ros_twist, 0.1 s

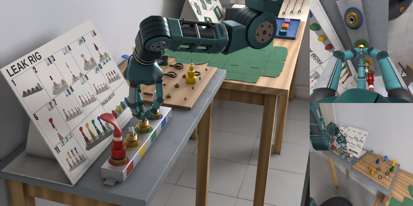R 420 113 68, 0 0 -100, -53 85 0, 6, tips 0 -10 152, 8 5 152, -12 7 152. Base. Camera 262 1167 605, 11 -90 -43, -99 -12 0

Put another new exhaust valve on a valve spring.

twist: {linear: {x: 0.000, y: 0.000, z: 0.000}, angular: {x: 0.00, y: 0.00, z: 0.00}}
gripper: {position: 0.000}
thumb: {thumb_x: 0.010, thumb_y: -0.030, thumb_z: 0.020}
index: {index_x: 0.030, index_y: 0.010, index_z: 0.020}
middle: {middle_x: -0.050, middle_y: 0.040, middle_z: 0.030}
cmd_vel: {linear: {x: 0.000, y: 0.000}, angular: {z: 0.00}}
